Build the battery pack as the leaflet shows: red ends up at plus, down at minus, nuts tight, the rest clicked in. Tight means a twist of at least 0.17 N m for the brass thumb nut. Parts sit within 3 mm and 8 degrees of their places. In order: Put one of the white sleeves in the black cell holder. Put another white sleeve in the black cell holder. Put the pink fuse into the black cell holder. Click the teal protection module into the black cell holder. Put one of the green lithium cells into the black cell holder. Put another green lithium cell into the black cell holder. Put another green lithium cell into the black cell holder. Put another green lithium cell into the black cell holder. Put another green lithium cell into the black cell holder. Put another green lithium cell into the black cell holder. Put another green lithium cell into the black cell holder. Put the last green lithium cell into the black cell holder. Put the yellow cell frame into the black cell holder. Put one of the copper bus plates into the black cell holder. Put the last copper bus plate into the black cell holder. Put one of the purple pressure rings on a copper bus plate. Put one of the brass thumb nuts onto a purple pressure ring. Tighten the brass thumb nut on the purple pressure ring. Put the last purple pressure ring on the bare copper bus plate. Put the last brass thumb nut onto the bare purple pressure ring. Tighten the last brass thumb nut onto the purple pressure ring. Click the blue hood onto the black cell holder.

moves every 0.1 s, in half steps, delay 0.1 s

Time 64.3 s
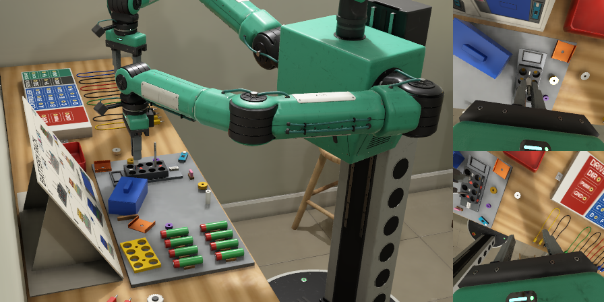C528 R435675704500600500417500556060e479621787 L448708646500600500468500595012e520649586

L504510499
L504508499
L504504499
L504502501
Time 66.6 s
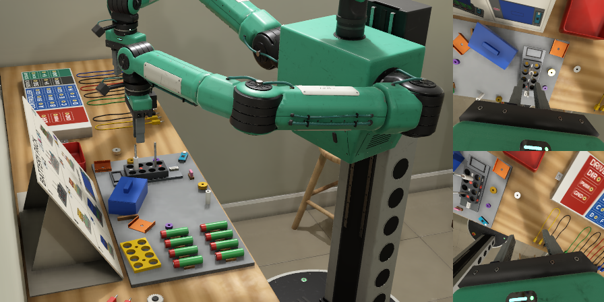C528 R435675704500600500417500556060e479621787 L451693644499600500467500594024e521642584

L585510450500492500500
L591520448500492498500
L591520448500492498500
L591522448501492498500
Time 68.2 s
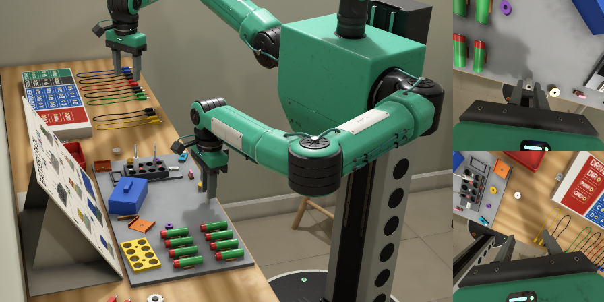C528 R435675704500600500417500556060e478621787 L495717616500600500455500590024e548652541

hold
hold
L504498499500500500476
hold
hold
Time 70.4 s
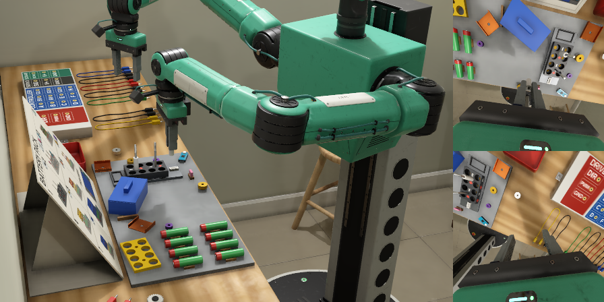C528 R435675704500600500417500556060e478621787 L470691633500600500466500594011e532640561

L458486567
L471496562
L485504549
L491508533
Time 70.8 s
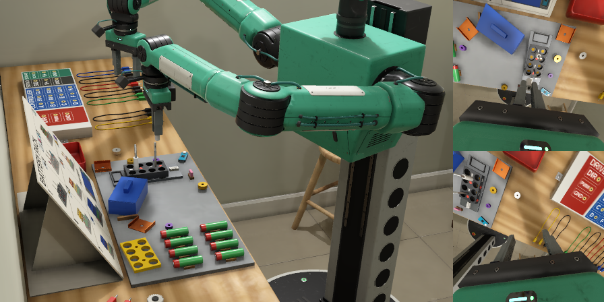C528 R435675704500600500417500556060e478621787 L461689646500600500468500595011e524639576

L498512517
L501512506
hold
hold
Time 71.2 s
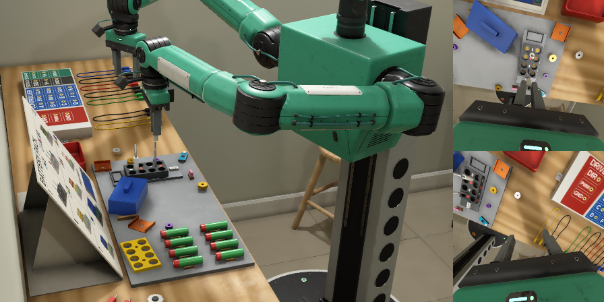C528 R435675704500600500417500556060e478621787 L460692650500600500468500595011e523640580

L504498499
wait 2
L501498498
L500500498
hold
L500502500
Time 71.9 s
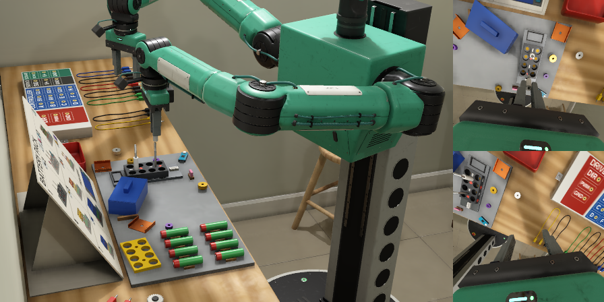C528 R435675704500600500417500556060e478621787 L460692650500600500468500595011e523640580

L502504500
L502506500
L504506499
L504506499
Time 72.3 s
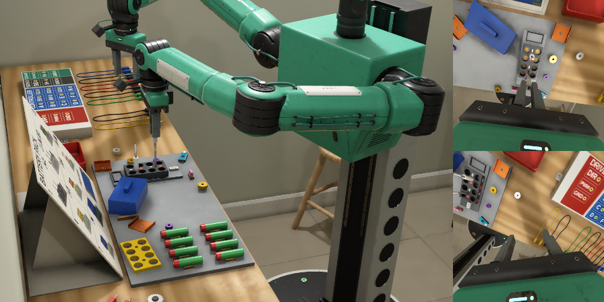C528 R435675704500600500417500556060e478621787 L460693650500600500468500595011e522641580

L502508500
L502510500
L502510500
L502510500
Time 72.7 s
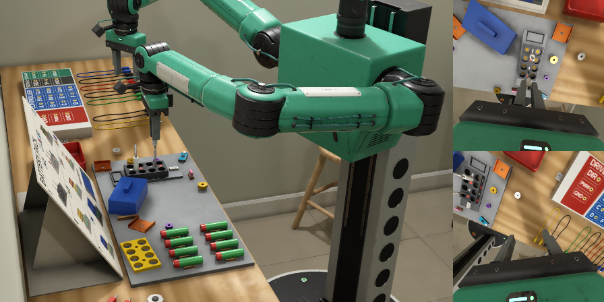C528 R435675704500600500417500556060e478621787 L460695650500600500468500595011e522642580

L502508500
L502508500
L504508499
L504510499
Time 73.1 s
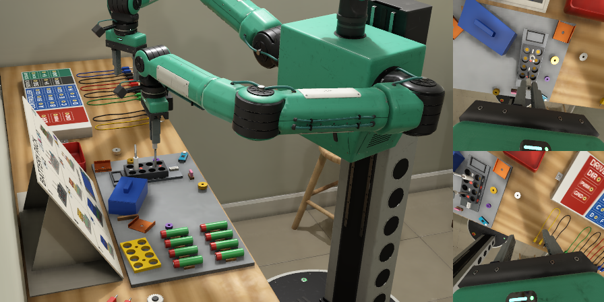C528 R435675704500600500417500556060e478621787 L459697650500600500468500595011e522643580

L504510499
L504510499
L502510500
L502510500
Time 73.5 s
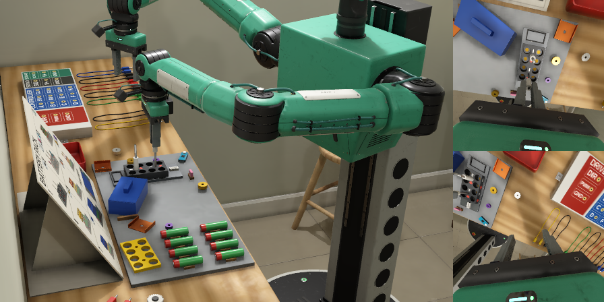C528 R435675704500600500417500556060e478621787 L460700650500600500468500595011e522644580

L502510500
L502510500
L502510500
L502510500
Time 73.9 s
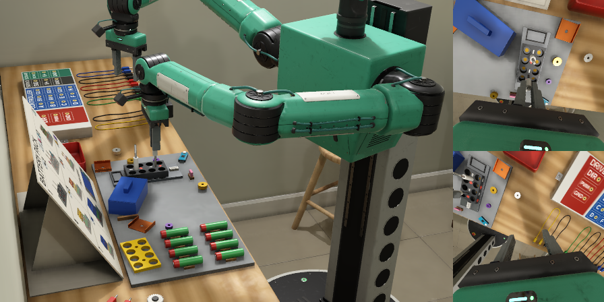C528 R435675704500600500417500556060e478621787 L460702650500600500468500595011e522646580

L502510500
L502510500
L502510500
L502508500
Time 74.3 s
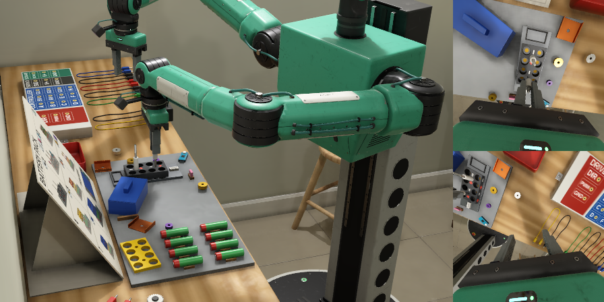C528 R435675704500600500417500556060e478621787 L460705650500600500468500595011e522647580

L504508499
L504510499
L502510500
L502510500
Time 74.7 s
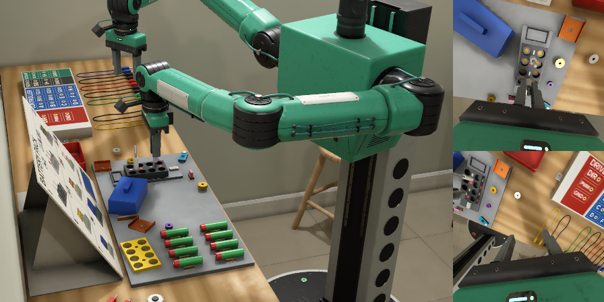C528 R435675704500600500417500556060e478621787 L460707650500600500468500595011e522648580

L502508500
L501506498
L501504498
L501506498
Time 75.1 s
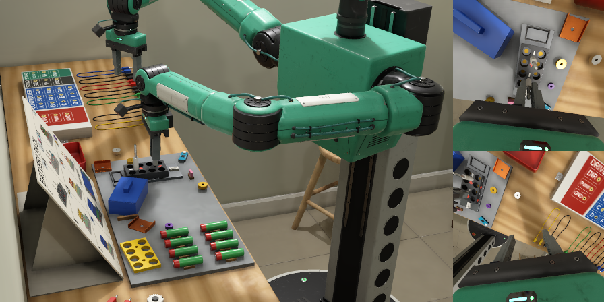C528 R435675704500600500417500556060e478621787 L460710650500600500468500595011e522650580

hold
L501502498
hold
L501500498
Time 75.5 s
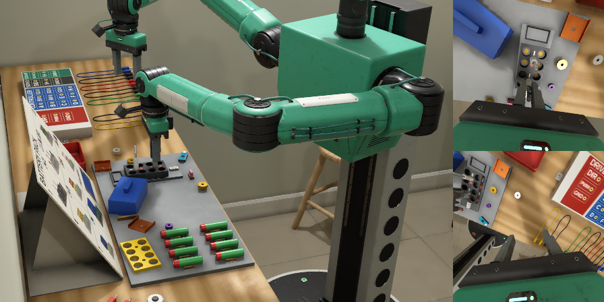C528 R435675704500600500417500556060e478621787 L460711650500600500468500595011e522650580

hold
hold
L501500498498500500514
L501500498498500500513
L502498500
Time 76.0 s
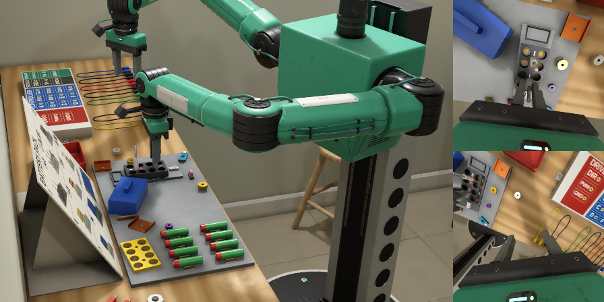C528 R435675704500600500417500556060e478621787 L459711649500600500468500595024e522650580

hold
hold
hold
hold
L502492500
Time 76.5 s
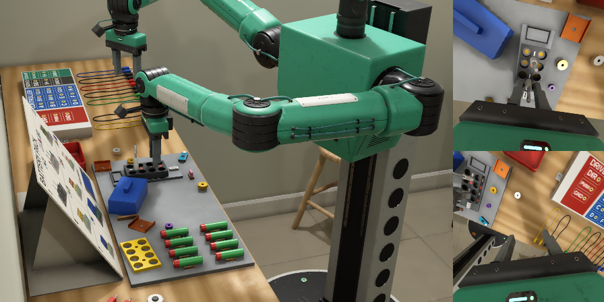C528 R435675704500600500417500556060e478621787 L459711649500600500468500595024e522650580

L502482500
L502466500
L502448500
L501430498
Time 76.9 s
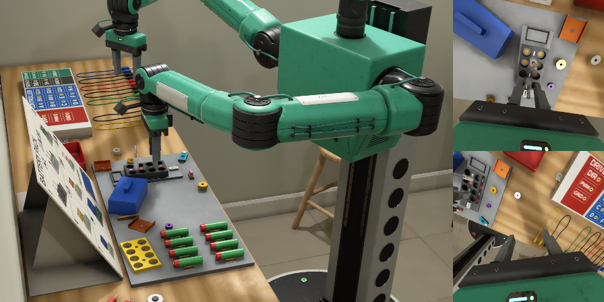C528 R435675704500600500417500556060e478621787 L459708649500600500468500595024e522648580

L506422492
L521436468
R504498499500498500503 L535460438
R509498494 L546484415
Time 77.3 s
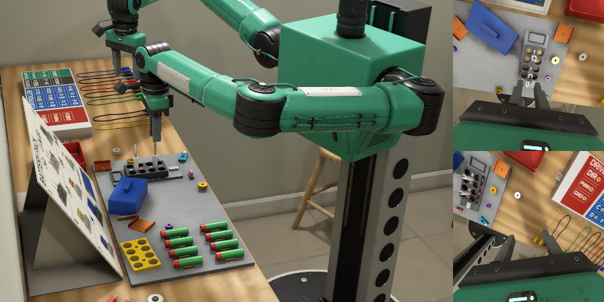C528 R435675705500600500417500556060e478621787 L461693647499600499468500595024e523641577

R514500489500496500494 L552502408
R522504479500490500500 L554512405
R532510470500484502494 L554514405500500498504
R544516459500480502500 L556514407
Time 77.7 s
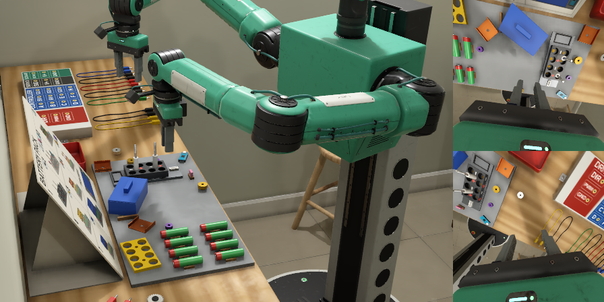C528 R437676702500600500415500552055e478620786 L470693628499600500468500595024e534641559

R554522450500476500493 L558514406e565506425
R562526440500472500500 L557514409500500500497e570506428
R567528433500468500494 L555514409e574510431
R568528431500468500500 L552516406e576512437
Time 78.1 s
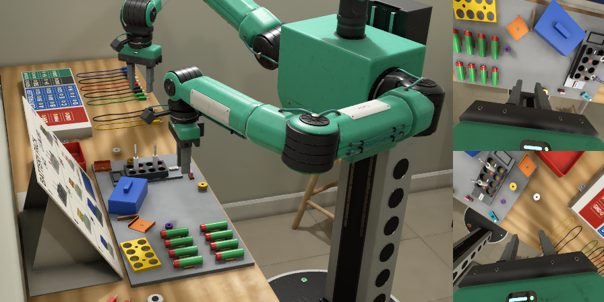C528 R447681691500600500407499536044e475613779 L482696608499600500468500595025e548642542

R570528428500468498493 L550518404
R570526428498468499500 L543528420
R568530429498468500494 L538542442
R566534431498468500500 L522548470500498500504
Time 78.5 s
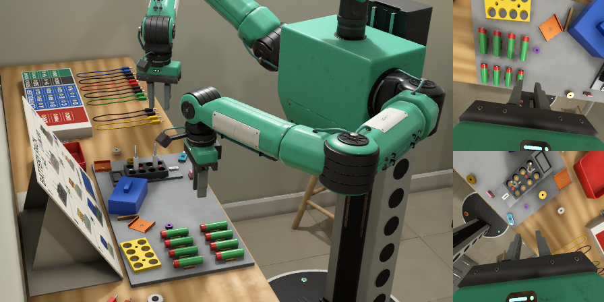C528 R462687676500600501401500513031e470602764 L492701589499600500468500595025e564645529

R567540433498466499496 L508550490
R561548436498466499500e456502399 L500538500500500498500
R552556441500470500500e451524403 L499522502500500500497
R541560445498474500500e454536406 L499508502
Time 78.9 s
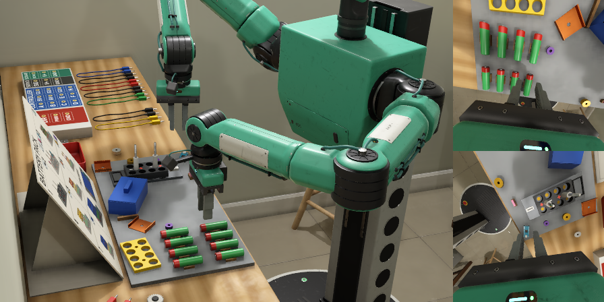C528 R475696662500600501401500489021e462597743 L494711585500600500467500594029e567651527

R531558450498476500500e457546420 L502502501500500500500
R525548455498480499500e465540430
R519538465498486499503e478528441
R513522476498492500500e489514460
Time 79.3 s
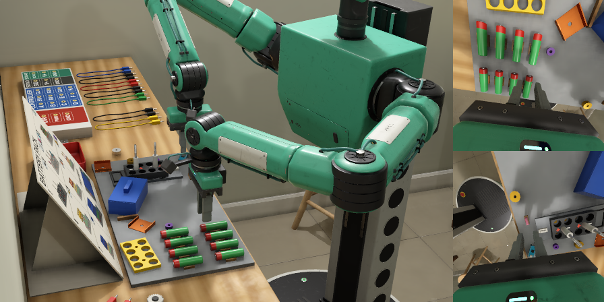C528 R482709651500600501404500471021e454605725 L494712585500600500467500594026e567651527

R507510488500494500494
R503504495
hold
hold
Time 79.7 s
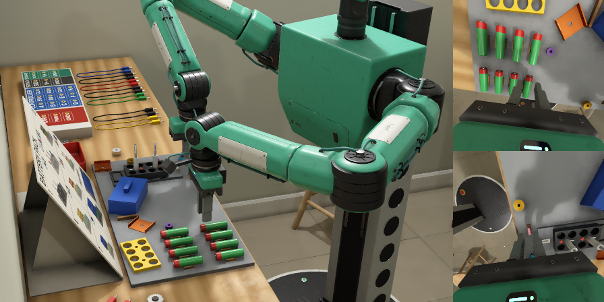C528 R484712647500600501406501466018e452606719 L494712585500600500467500594026e567651527

hold
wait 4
R500498502
hold
hold
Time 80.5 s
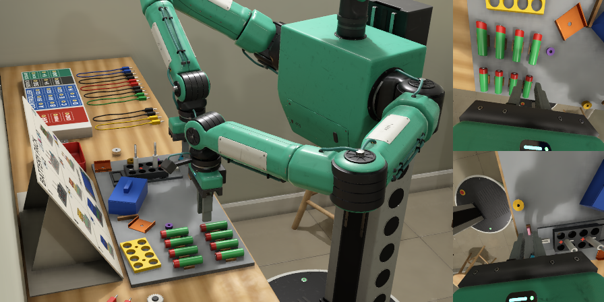C528 R483712648500600500406500467018e452606719 L494712585500600500467500594026e567651527

hold
R502506500
R500514500499500502497
R500526498499500502507
R501532498
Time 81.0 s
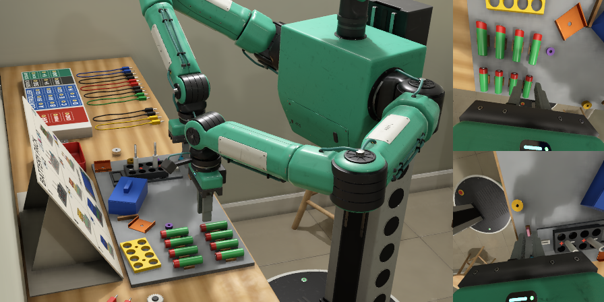C528 R483714648500600500406500467015e452607718 L494712585500600500467500594026e567651527

R501528498500502500500
R502518500
hold
hold
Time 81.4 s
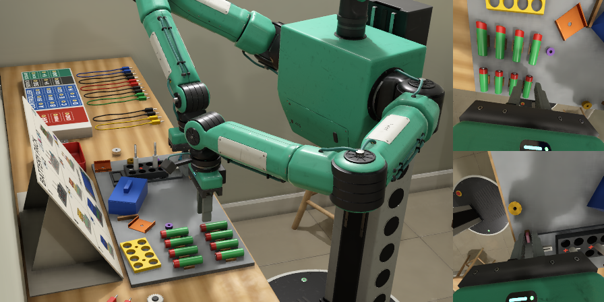C528 R483720647500600500405500467015e451610715 L494712585500600500467500594026e567651527

R502498500
R502500500500500500485
hold
hold
hold
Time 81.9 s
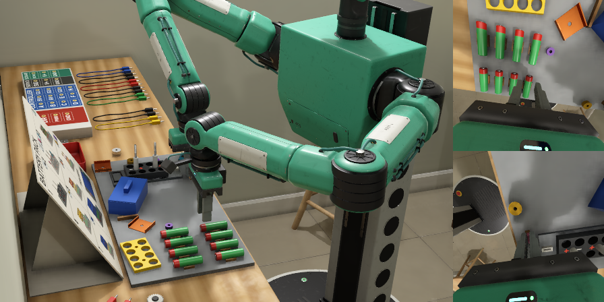C528 R483720647500600500405500467005e451610714 L494712585500600500467500594026e567651527

hold
hold
R500490502
R500482502
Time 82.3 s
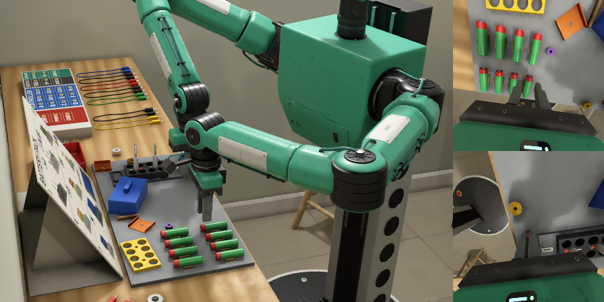C528 R483720647500600500405500467005e450610714 L494712585500600500467500594026e567651527

R500466502
R500454502500504502500
R499464504500514500500
R497482505500524500500
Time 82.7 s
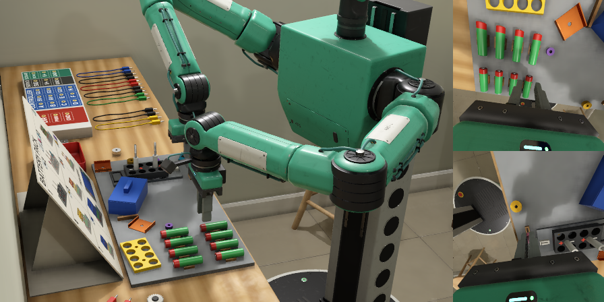C528 R483713647499600499405499470005e452606718 L494712585500600500467500594026e567651527

R493494506500530500500e500502510
R491498504500532500500e500504508
R493498504500536500500e499502506
R493498504500536500500
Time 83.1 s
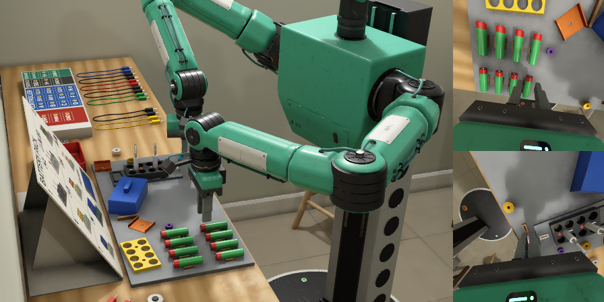C528 R481712648500600500400500492005e453605721 L494712585500600500467500594026e567651527

R493498504500536500500
R493498504500536500500
R493498506500534500500
R491498506500534500500
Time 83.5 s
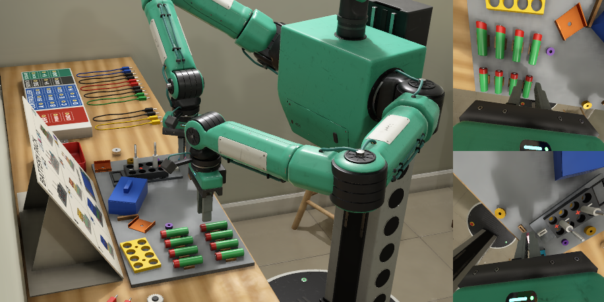C528 R479711649500600500402500519005e454605722 L494712585500600500467500594026e567651527

R491498506500536500500
R493498506500536502500e493516512
R493500506500534502500e486530520
R491502506500536500500e490524517
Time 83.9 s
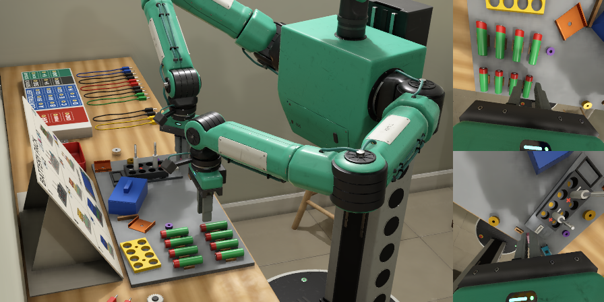C528 R477711650499600500410499544005e454605724 L494712585500600500467500594026e567651527

R491500506500536500500e496508509
R493498506498536500500e499500504
R493498506498534500500e501498504
R493498504500534500500e500498502
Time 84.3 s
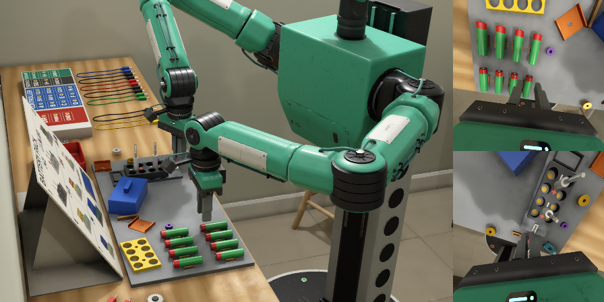C528 R475712651499600500425500566005e453607727 L494712585500600500467500594026e567651527

R491498504500536500500
R493498504500536500500
R493498506500536500500
R493498506500534500500
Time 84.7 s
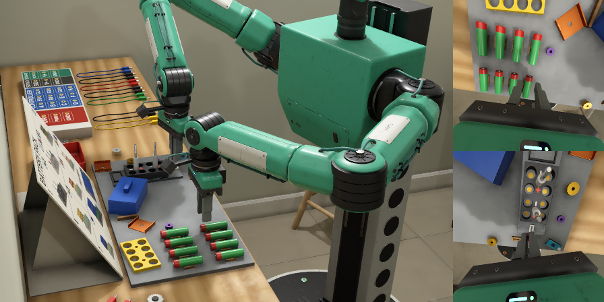C528 R473712652500600500445500583005e453607728 L494712585500600500467500594026e567651527

R495498503500530500500
R495498503500526500500
R497502503500520500500
R499508502500514500500
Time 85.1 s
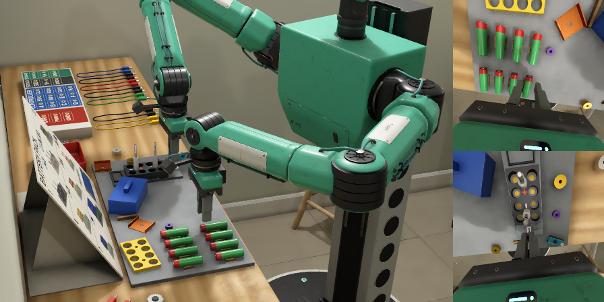C528 R471712653500600500464500593005e454606729 L494712585500600500467500594026e567651527

R500514502500508502500
R502514501
R502508501500500500500
hold
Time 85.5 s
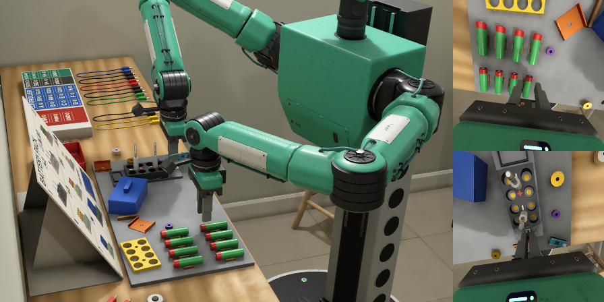C528 R471715653499600500469499595005e453606727 L494712585500600500467500594026e567651527

hold
hold
hold
R504500499
R506500499
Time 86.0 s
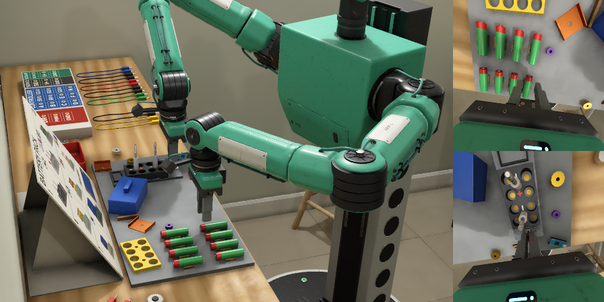C528 R471715653499600500469500595005e453607728 L494712585500600500467500594026e567651527

R504502499
R502504500
R500504500
R500504502
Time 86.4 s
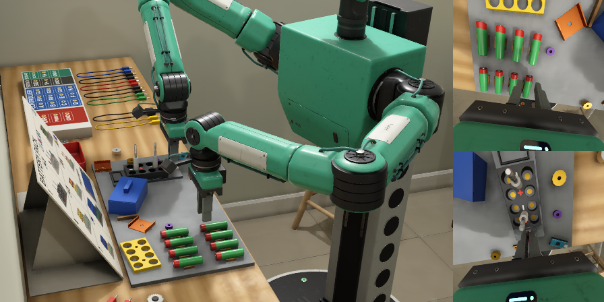C528 R471716653499600500468500595005e453607727 L494712585500600500467500594026e567651527

R502504501
hold
R502502500
R504502499
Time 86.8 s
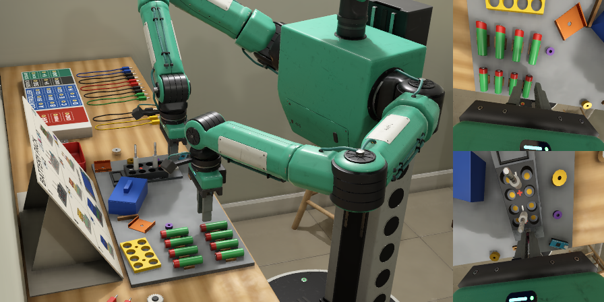C528 R471716653499600500468500595005e453607726 L494712585500600500467500594026e567651527

R504502499
R504504499
hold
R504504499
R502506500
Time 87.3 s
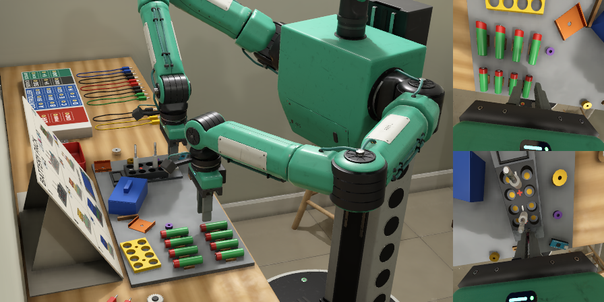C528 R471717653499600500468499595005e453607726 L494712585500600500467500594026e567651527

R502508500
hold
R502508500
hold
R502508500
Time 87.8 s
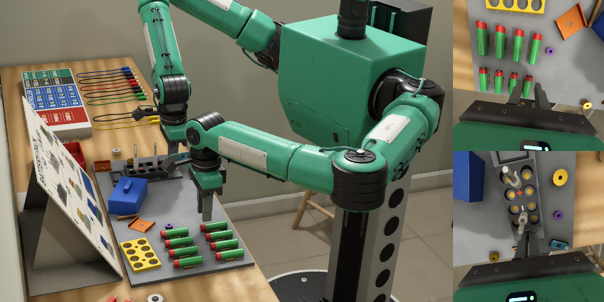C528 R471717653499600500468499595005e452607726 L494712585500600500467500594026e567651527

R502508500
hold
R502508500
hold
hold
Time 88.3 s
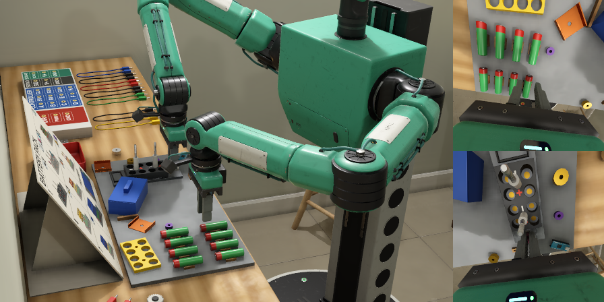C528 R471718653499600500468499595005e452608725 L494712585500600500467500594026e567651527

R502504500
R502500500
R502498500
R502496500
R502494500
hold
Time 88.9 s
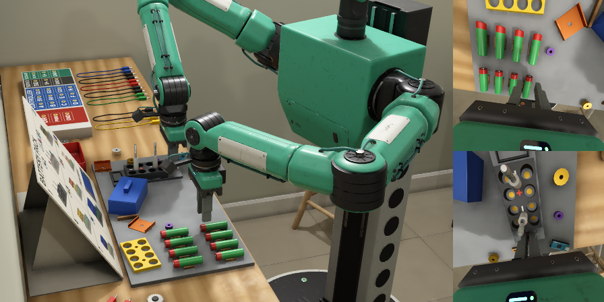C528 R471718653500600500468500595005e452608726 L494712585500600500467500594026e567651527

R500492500
hold
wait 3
R502498500500500500500
hold
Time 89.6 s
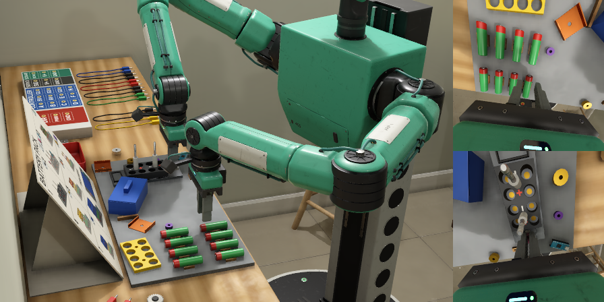C528 R471718653500600500468500595005e452608726 L494712585500600500467500594026e567651527

hold
hold
R502496501500500500515
R502496501500500500511
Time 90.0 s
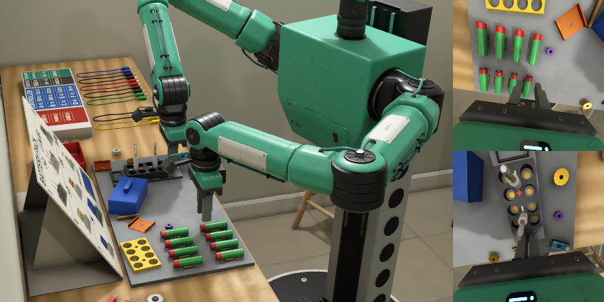C528 R471718653500600500468500595006e452608726 L494712585500600500467500594026e567651527

hold
hold
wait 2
R502490501500500502500
R503480503
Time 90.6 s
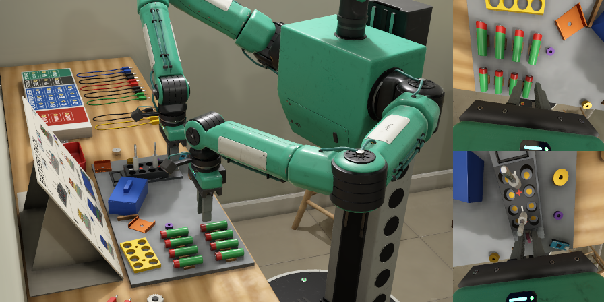C528 R471718653500600500469500595016e452608726 L494712585500600500467500594026e567651527

R505468503498498500500
R505460503498494500505
R503468505500486500500
R504484507500476500500
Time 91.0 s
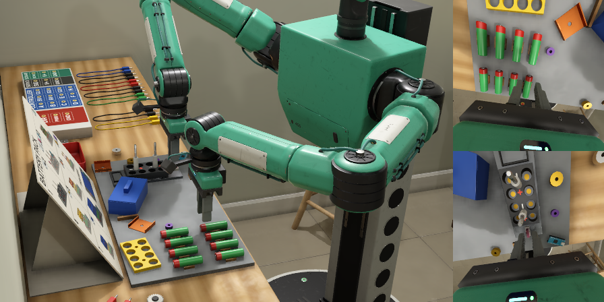C528 R471712654499600499467500594019e454605730 L494712585500600500467500594026e567651527

R504496507500470500500
R504498509500466500500
R507498511502464501500
R507496511500464502505
